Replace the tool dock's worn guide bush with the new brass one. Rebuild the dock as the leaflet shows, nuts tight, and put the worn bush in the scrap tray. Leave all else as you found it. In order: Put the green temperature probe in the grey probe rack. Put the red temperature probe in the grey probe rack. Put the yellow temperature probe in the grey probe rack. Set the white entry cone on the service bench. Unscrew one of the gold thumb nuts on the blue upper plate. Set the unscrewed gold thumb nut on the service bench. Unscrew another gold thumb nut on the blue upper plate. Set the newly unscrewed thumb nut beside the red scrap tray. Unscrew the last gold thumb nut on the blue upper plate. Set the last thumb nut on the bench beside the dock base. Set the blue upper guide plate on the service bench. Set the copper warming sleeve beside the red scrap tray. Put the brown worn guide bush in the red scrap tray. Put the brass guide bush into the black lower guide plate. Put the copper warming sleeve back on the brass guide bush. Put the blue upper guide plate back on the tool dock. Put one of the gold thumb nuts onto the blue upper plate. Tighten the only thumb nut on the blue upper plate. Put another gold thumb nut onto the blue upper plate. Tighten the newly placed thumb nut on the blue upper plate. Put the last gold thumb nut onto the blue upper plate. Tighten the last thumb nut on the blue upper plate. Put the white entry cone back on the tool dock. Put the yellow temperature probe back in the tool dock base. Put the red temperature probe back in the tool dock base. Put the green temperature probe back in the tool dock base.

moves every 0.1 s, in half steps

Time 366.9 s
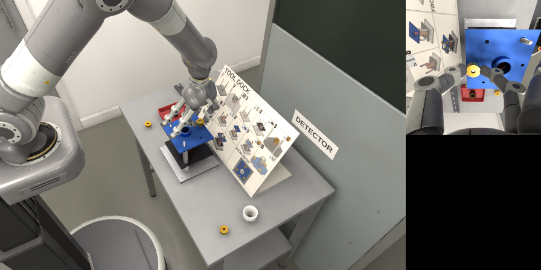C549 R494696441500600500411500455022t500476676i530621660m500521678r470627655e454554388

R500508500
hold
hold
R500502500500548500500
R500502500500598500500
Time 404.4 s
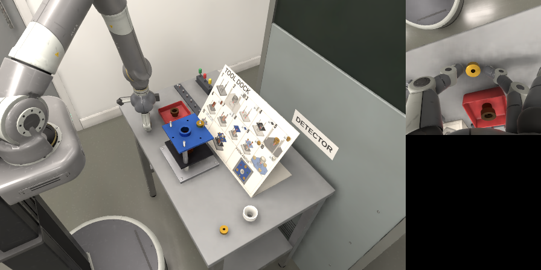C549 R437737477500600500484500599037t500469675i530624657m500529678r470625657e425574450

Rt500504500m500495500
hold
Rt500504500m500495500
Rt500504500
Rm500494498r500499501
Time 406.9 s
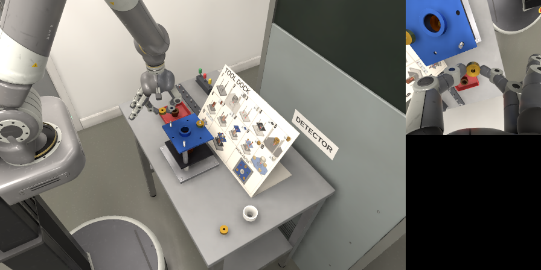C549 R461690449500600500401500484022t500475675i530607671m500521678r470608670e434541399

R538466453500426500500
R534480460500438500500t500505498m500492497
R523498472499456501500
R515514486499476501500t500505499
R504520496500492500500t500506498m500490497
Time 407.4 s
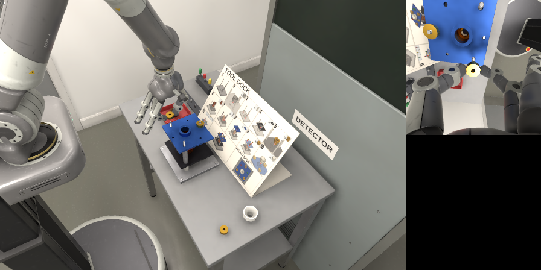C549 R467689441500600500417500444023t500475675i530607671m500521678r470608670e437541389

R500516500t500508498m500488496
R499510499
hold
R500502500t500507498m500489497
Rt500506498m500490497
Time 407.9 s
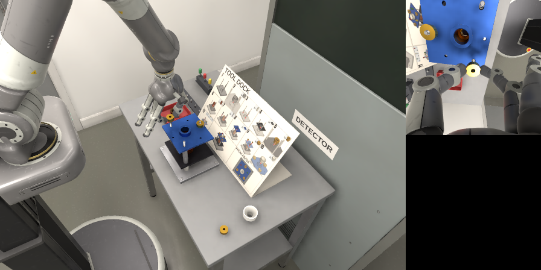C549 R467691441500600500417500444022t500475675i530607671m500521678r470608670e439542390

Rm500491497
Rt500505498m500492497
Ri500508494r500508494
Ri500509494r500509493
Rt500505499
Ri500508494r500508494
Ri500511491
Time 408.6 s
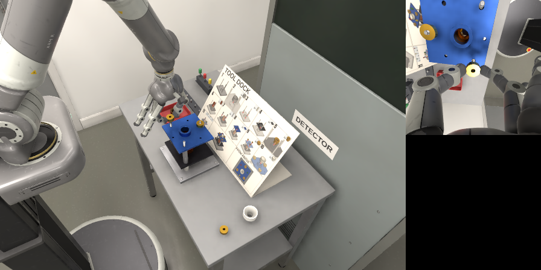C549 R467691441500600500417500444023t500475676i530616665m500521678r470612667e439542390

Ri500511491r500508494
Rr500508493
hold
hold
hold
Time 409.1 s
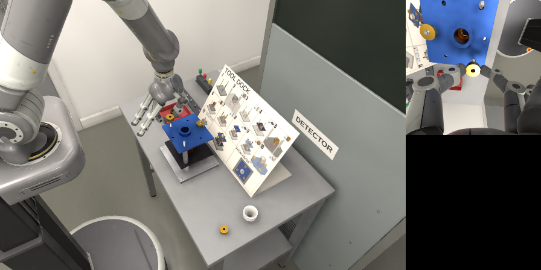C549 R467691441500600500417500444023t500475676i530626656m500521678r470620661e439542390

R500504500
R499508499
R497510500
R499510501
R500510500
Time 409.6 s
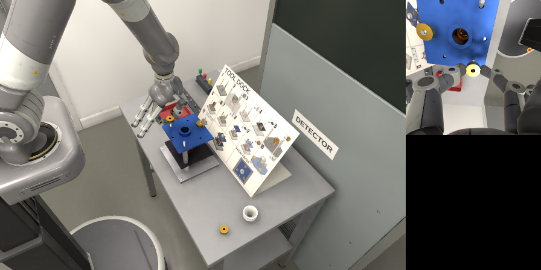C549 R467693441500600500417500444023t500475676i530626655m500521678r470620661e440543391

R500510500
R500508500
R500506500
R500504500
hold
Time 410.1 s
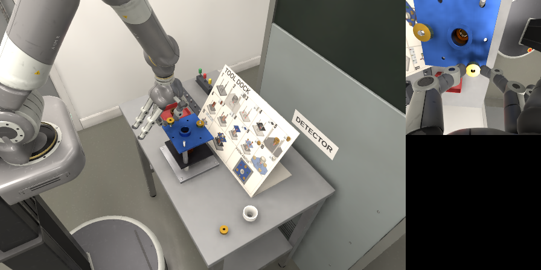C549 R467695441500600500417500444023t500475676i530626655m500521678r470620661e441544392

hold
hold
R500506500
R500512500
R500512500
R500508500
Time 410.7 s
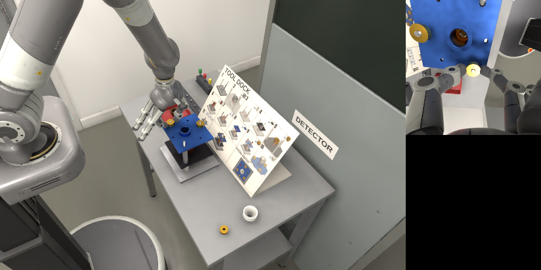C549 R467697441500600500417500445023t500475676i530626655m500521678r470620661e443545393

R500504500
hold
hold
R500502500500546500500
R500504500500594500500
R501502501500610500500
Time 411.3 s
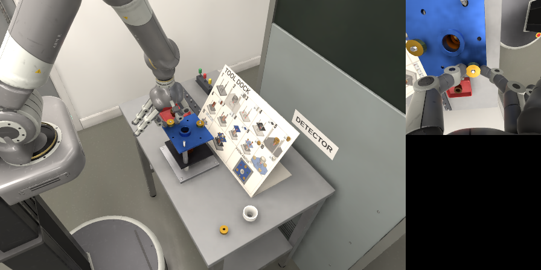C549 R467698441500600500403500477021t500476676i530626655m500521677r470620661e441545396

R501500501500612500500
R501500501500612500500
R503500500500610500500
R503502500500610500500e475496535
R503502500500612500500
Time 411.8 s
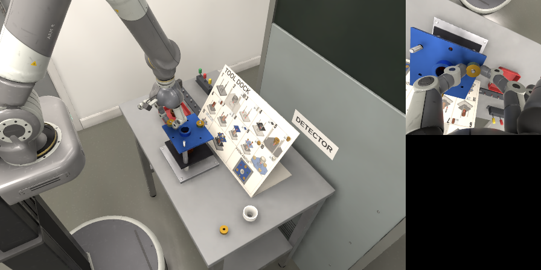C549 R467698441500600500433500574021t500476676i530626655m500521677r470620661e435543404

R503500500500610500500
R503500500500610500500
R501500499500610500500
R501500499500610500500
R501502499500610500500
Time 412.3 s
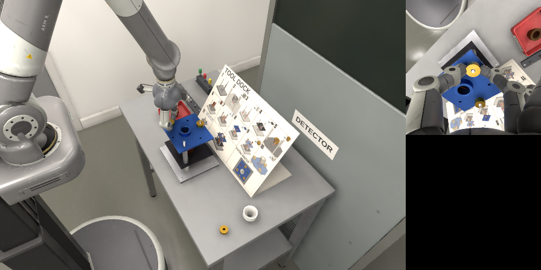C549 R468698441500600500534500594021t500476676i530626655m500521677r470620661e428543412

R500502500499610499500
R500500500499610499500
R500500500500610500500
R500502500500610500500
R500502500500610500500
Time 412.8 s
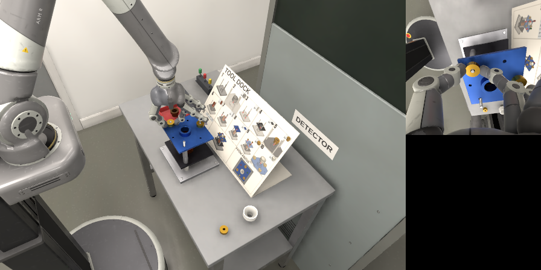C549 R467698441500600500599500516021t500475676i530626655m500520677r470620661e422544420

R500500500500610500500e469510537
R500500500500610500500
R500502500499610499500
R500502500499610499500
R499500501500610500500
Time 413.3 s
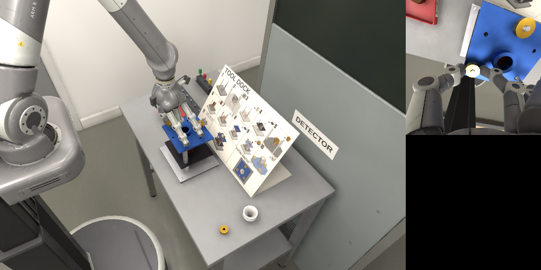C549 R467698441500600500561500421021t500475676i530626655m500520677r470620661e413547430

R499502501500610500500
R500502500500612500500
R500502500499612499500
R499502501499610499500
R499502501500610500500
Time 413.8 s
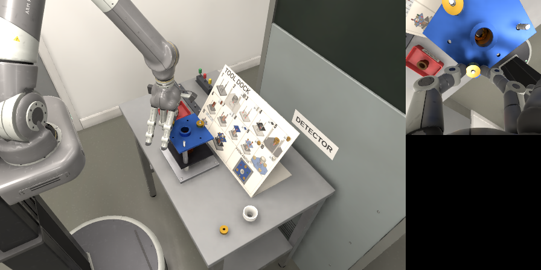C549 R467698441500600500459500409021t500476676i530626655m500521677r470620661e403553442

R500502500500610500500
R501502501500610500500
R501502501500610500500
R501500501500602500500
R501500501500562500500
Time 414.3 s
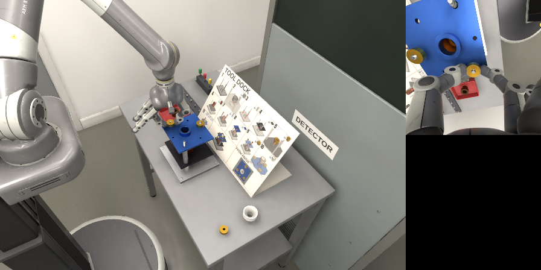C549 R467698441500600500401500490021t500476676i530626655m500521678r470620661e393565453

R500502500500520500500
hold
hold
R500500500t500503499m500494498r500505496
R500498500500490500500t500501500m500498500r500502499
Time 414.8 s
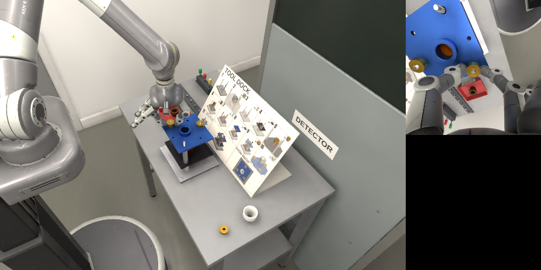C549 R467698441500600500400500499021t500476676i530626655m500521678r470621660e392566454

R501490499499450501500t500499500m500501500r500499500
R500482497499408501500t500498500m500502500
R502482496500388500500t500496500m500503500
R500490497500384500500t500496500m500503500
R500496500500386500500m500503500r500505496
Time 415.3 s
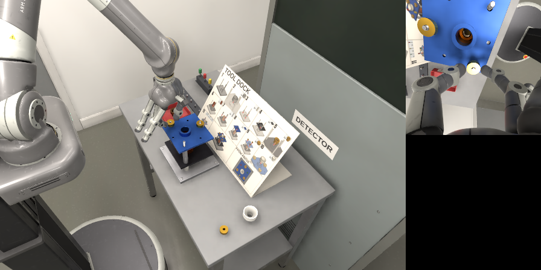C549 R467695441500600500432500427028t500473676i530626655m500525678r470615665e398555444

R500498500500388500500i500499501
R500500500500388500500r500509493
R501500499499388501500t500499500m500501500r500505495
R500500500499388501500i500499501r500505495
R500500500501388501500r500503497
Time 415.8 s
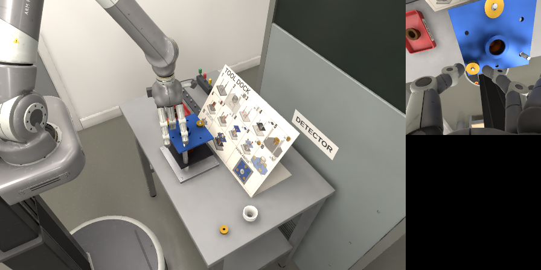C549 R467695441500600499534499406033t500471676i530625656m500527678r470622659e408547432

R500498500501388501500
R501498499500388500500
R500500500500388500500
R499500501500388500500
R500500500500388500500
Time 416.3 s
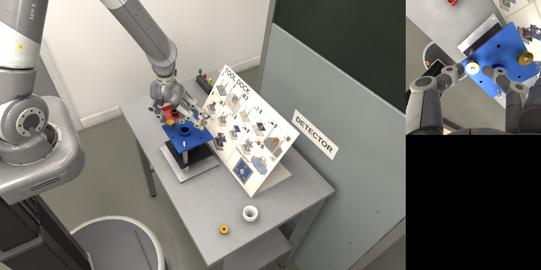C549 R467695441501600500599499487033t500470676i530625657m500527678r470624657e417543421

R500498500500390503500
R500498500500388503500
R500500500500388500500
R499500499500388500500
R499500499500388500500e521498475
